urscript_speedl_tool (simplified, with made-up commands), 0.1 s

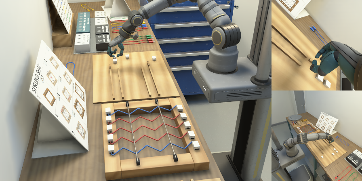R -114 667 1457, 1 100 -1, -99 1 -13, 2, tips 15 29 91, 15 50 92, 5 37 62. Base. Camera 743, -1 51 86, 100 2 0

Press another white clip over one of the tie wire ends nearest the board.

speedl(in_tool([-0.161, 0.004, 0.044, -0.01, -0.04, -0.01]), a=5)
rq_move(250)
set_thumb([0.000, 0.000, 0.000])
set_index([0.000, 0.000, 0.000])
set_middle([0.000, 0.000, 0.000])
set_base([0.000, 0.000, 0.00])
